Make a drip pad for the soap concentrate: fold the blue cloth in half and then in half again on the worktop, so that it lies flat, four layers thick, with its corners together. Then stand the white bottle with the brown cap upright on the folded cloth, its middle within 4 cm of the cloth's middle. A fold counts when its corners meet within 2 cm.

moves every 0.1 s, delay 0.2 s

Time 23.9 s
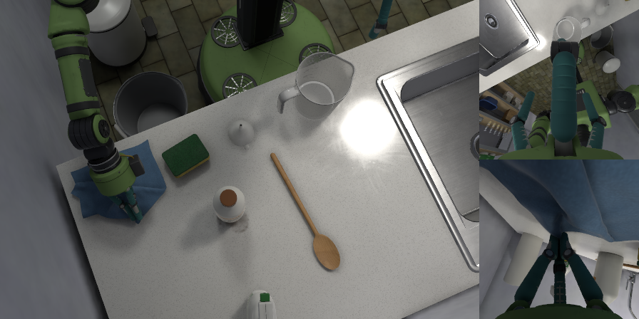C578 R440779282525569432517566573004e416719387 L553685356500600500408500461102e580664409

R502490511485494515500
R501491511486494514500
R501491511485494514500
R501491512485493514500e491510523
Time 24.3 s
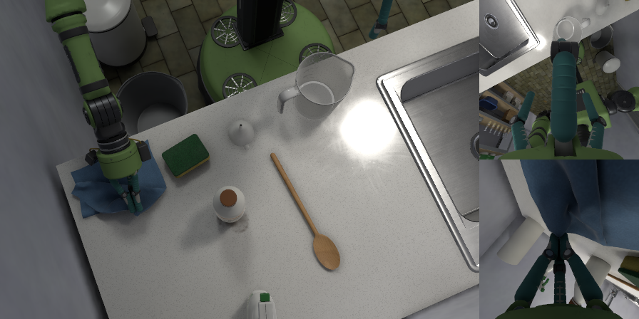C578 R440775286518559421499580560004e414713392 L552685355500600500408500461102e580664409

R501491513484492515500
R500492516482491516500
R499492519480490518500
R499493522478488519500
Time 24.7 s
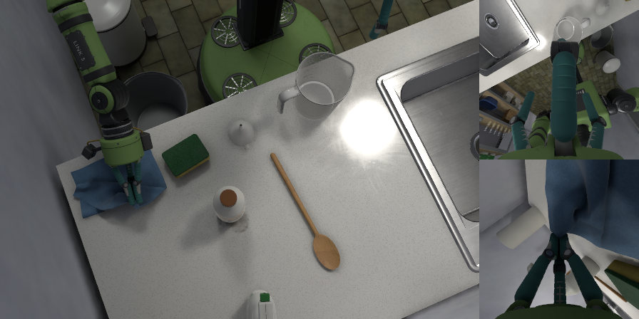C578 R440772291516545412478588542004e412717400 L552685356500600500408500461102e580663410

R500494525477486520500
R501497528477484520500
R501500531477483521500
R501505533478481521500
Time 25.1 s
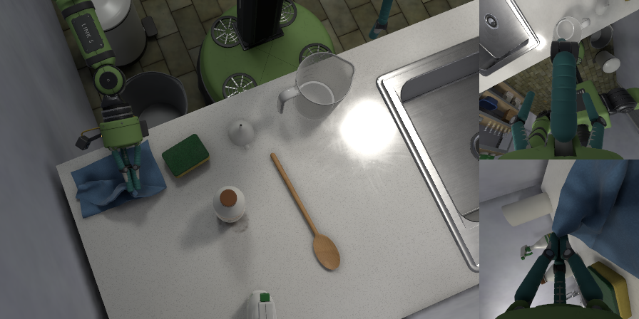C578 R440770297520529406457588518004e410730414 L553685355500600500408500461102e580663410

R501510535479480521500
R500518536482478521500
R500525536485477522500e533553524
R499529533490479522500e519526514
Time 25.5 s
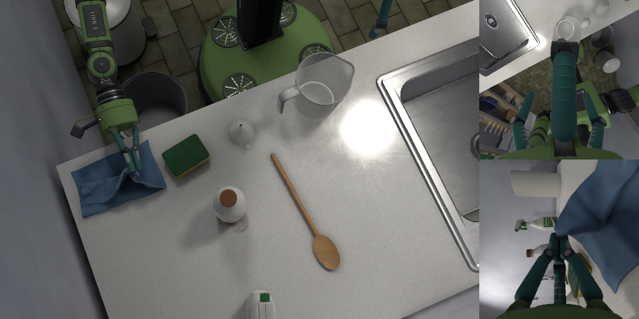C578 R440773310538513408435574483004e419755431 L552685356500600500408500461102e580663410

R499529527495483520500e506506507
R499522518498489515500e499496504
Re497495501
hold
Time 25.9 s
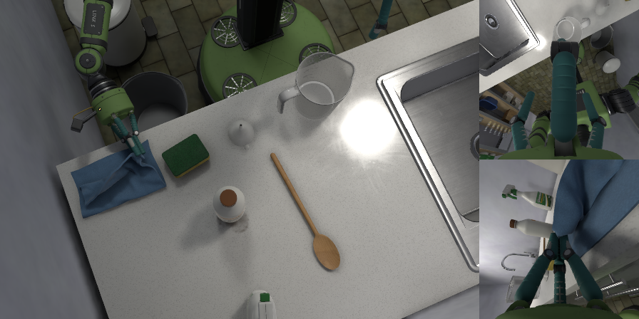C578 R439782318551516416426558466004e424762434 L552685356500600500408500461102e580663410

hold
hold
R499500500
hold
